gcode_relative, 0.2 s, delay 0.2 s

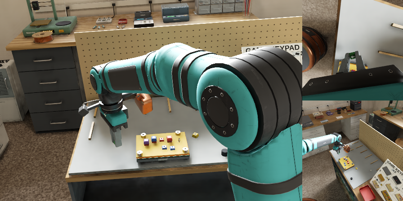R 777 79 814, 0 0 -100, 100 6 0, 17. Base. Camera -30 287 1412, 81 -34 -49, -42 -91 -6

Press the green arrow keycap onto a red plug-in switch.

G91 G1 X-0.4 Y-5.4 Z0.4 A0.1 B0.1 C8.0 S11.3
